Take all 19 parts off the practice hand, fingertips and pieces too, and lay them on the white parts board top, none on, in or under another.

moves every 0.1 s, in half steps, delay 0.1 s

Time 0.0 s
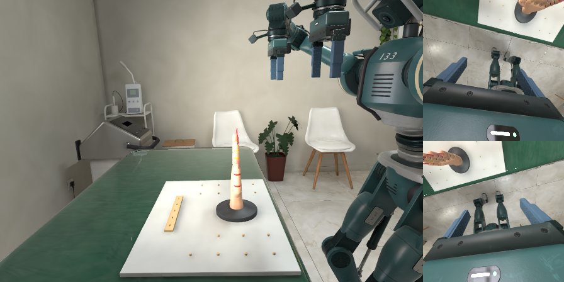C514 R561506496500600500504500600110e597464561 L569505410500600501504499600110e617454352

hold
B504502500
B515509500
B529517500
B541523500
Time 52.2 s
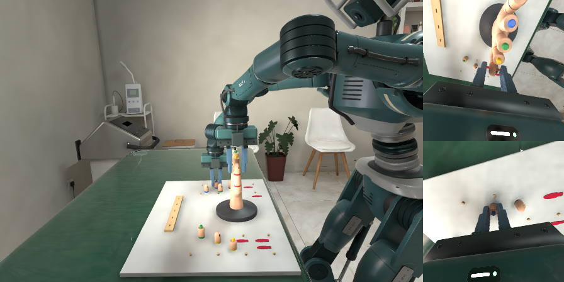C514 R504608501500600500600500497017e552511540 L520570435500600500600500497029e543491366

hold
R500496500 L500498500
R500478500 L500488500
R500456500 L496478498
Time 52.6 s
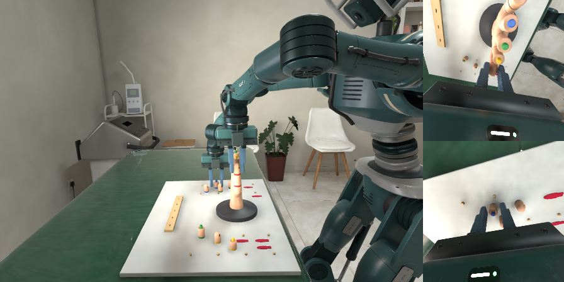C514 R504608501500600500600500497029e552511540 L520570435500600500600500497019e543491366

R502428496 L484472486
R506410492500500500506 L469482471
R510404486 L457500461e506500482
R516406480 L455520459
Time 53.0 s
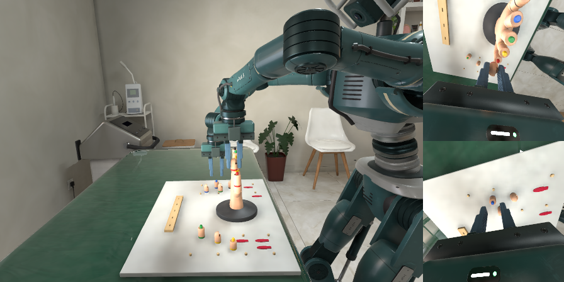C514 R505595500500600500600500497029e554503544 L517566432500600500600500497019e544489364

R523408470e508444504 L455534459
R527412460e506444496 L455540459500500502500
R531418451 L457542461
R533426445 L461546465
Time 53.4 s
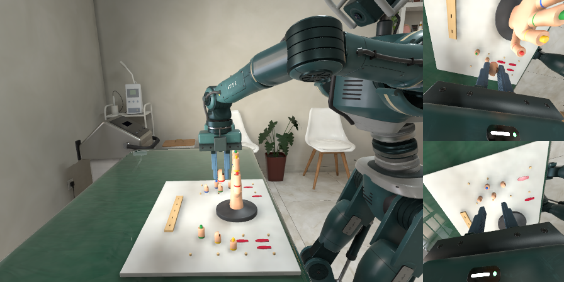C514 R508577495499600500600501497035e556491545 L508571424501600500600499497019e545493361

R531434435 L463548467
R529446425 L463550467
R528456416 L465552469e496530506
R524468412 L467554471e496528508
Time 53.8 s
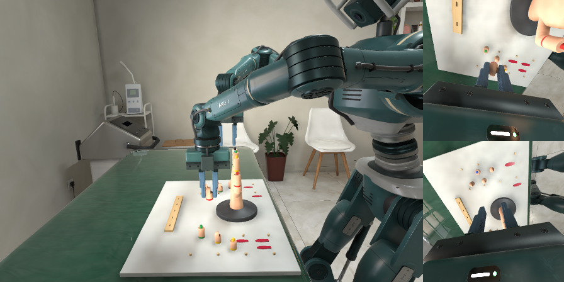C514 R515561480499600500600500497035e555484540 L499582416500600500600500497019e544500361

R516480418 L470556475e496530512
R509490428 L474560478
R503496454 L480564484
R500500478 L486562490
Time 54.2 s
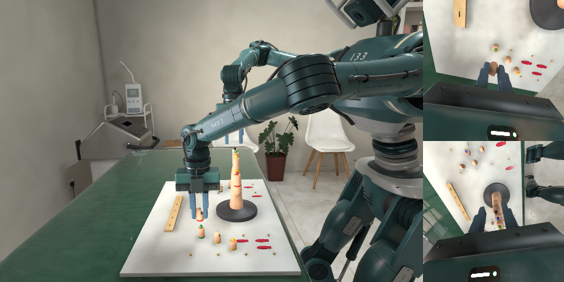C514 R519556463500600500600500497035e550481528 L493594411500600500600500497019e543507364

R500500492 L492540494
hold
R500500500
hold
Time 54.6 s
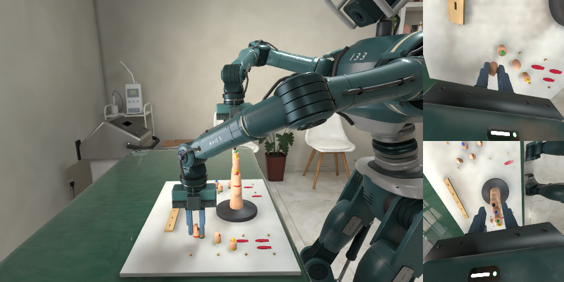C514 R519556460500600500600500497035e549481526 L491603409500600500600500497019e543513366

hold
hold
R500520500500500500493 L500518500
R500538500 L500536500
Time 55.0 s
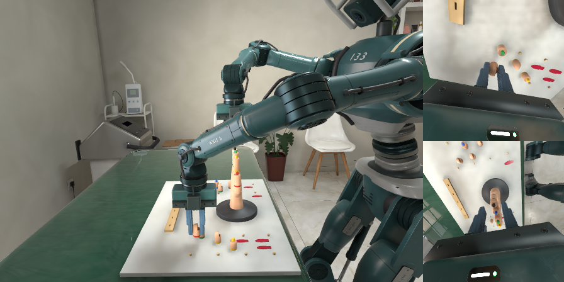C514 R519556460500600500600500497035e550481526 L491603409500600500600500497019e543513366

R500540500 L500536500
R500528500 L498522500
R502512500 L500508500
hold
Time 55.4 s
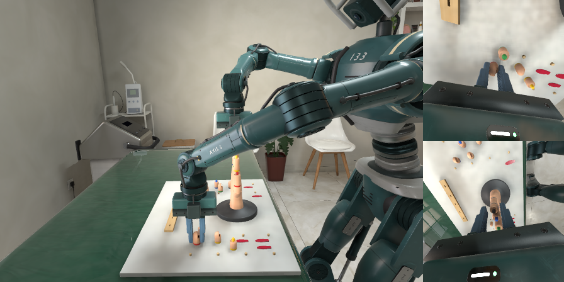C514 R519563460500600500600500497028e548484525 L491609409500600500600500497019e543517368

R500500500 L500500500
R500500500500500500482 L500500500500500500515
L500500500500500500512
R500500500
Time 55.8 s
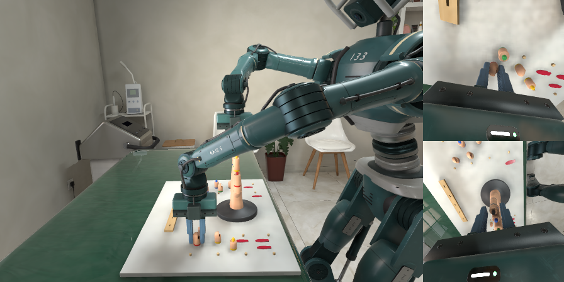C514 R519563460500600500600500497027e548485525 L491610409500600500600500497019e543517368

hold
R500498500 L500496500
R500488500 L500478500
R498478504 L502456502e500468486
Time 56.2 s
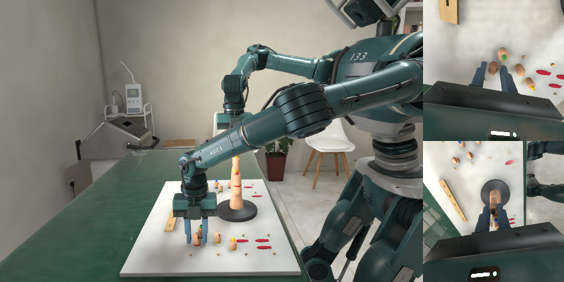C514 R519563460500600500600500497016e548485525 L491609409500600500600500497031e543517368

R486474522 L506430504e502450478
R471486541 L514412506500500500504e500442478
R459508555 L524402514e507438472
R455530561 L534402523e508440476
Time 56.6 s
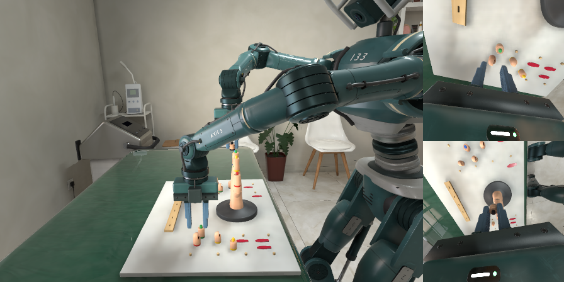C514 R516559464500600500600500497016e550483528 L492596410499600500600501497033e543508363

R457544563 L543408531500500498500e510446480
R457546561 L549410539e510444488
R459550559 L555416547
R461552555 L559426555
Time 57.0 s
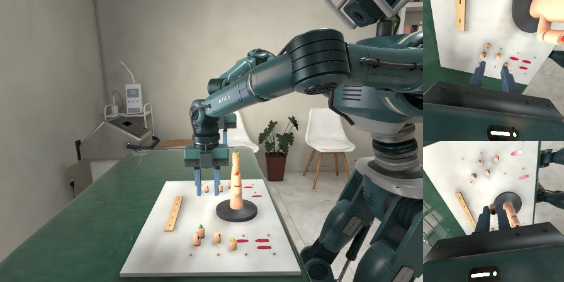C514 R507567477500600500600500497016e550489534 L500576416499600500600501497035e545496359

R461558555 L561436565
R461560553 L561442573
R463562551500500500500 L554454583e489470548
R465564547 L546464589e487472560
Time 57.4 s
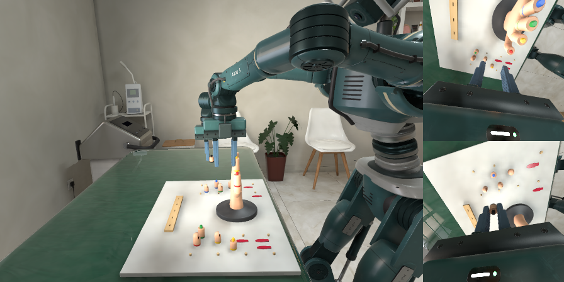C514 R500577488500600500600500497016e550497537 L511563427499600500600501497035e545487362

R469568543 L532478585e487480564
R473572540 L519490570
R479576530 L509496546
R486570518 L502500522
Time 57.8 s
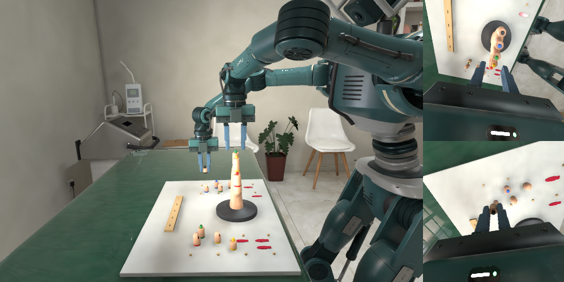C514 R492593499501600500600499497016e549507535 L520556446500600500600500497035e543483375

R492544510
hold
hold
hold
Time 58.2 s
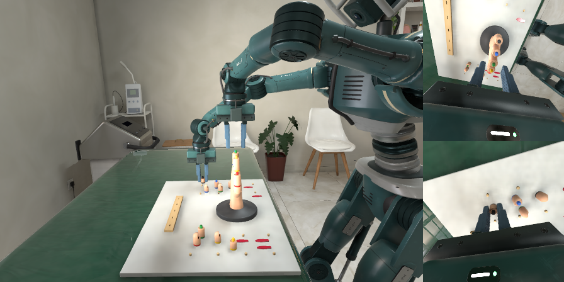C514 R490603501500600500600500497016e549514533 L521556449500600500600500497035e542483377

R500518500 L500522500500500500495
R500536498 L500542500
R500536498 L502544500
R500520500 L500528500
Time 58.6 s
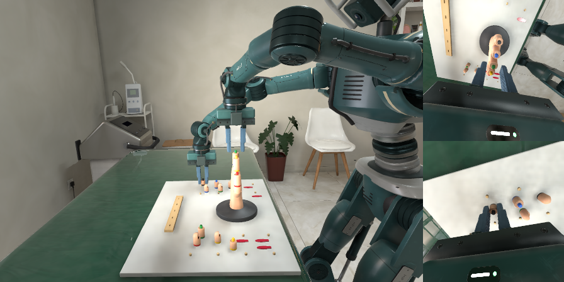C514 R490607501500600500600500498016e549516532 L521560449500600500600500497030e541486378

R500508500 L500514500
hold
hold
R502504500500500500515 L500500500500500500481
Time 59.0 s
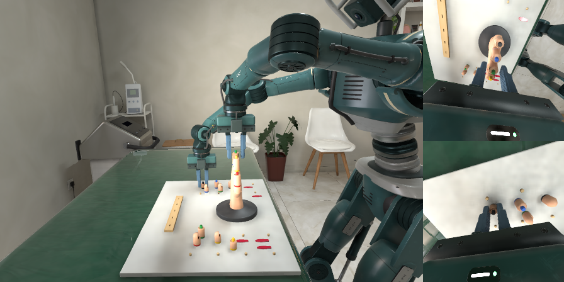C514 R490609501500600500600500497016e549517531 L521564449500600500600500497030e541488378

R502504500500500500512
hold
hold
R500496498 L500498500
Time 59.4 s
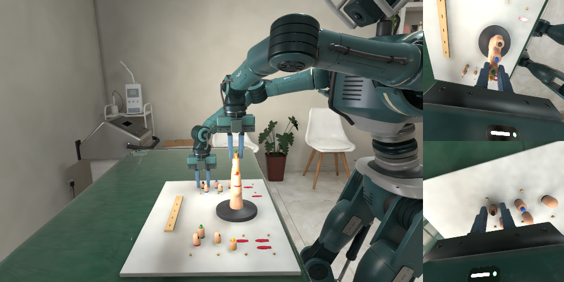C514 R490609501500600500600500498028e549518531 L521564449500600500600500497019e541488378

R500478500 L500488500
R500456500e500464512 L500472500
R504430496 L500448498
R510414490500500500506 L498436490
